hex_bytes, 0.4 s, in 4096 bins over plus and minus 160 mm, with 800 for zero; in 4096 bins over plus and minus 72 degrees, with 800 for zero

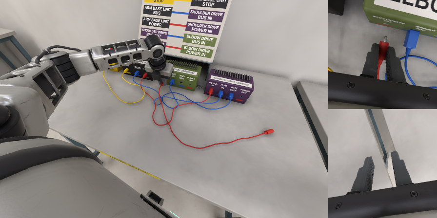R 510 254 48, 17 94 29, 87 0 -50, 30. L -7 380 508, 13 94 31, 92 0 -38, 13. Base. Head 30 49. Camera 426, 0 75 66, 100 0 0

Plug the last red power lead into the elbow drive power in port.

800800800800800800BA98A47D082F800800800FFF800800800800800
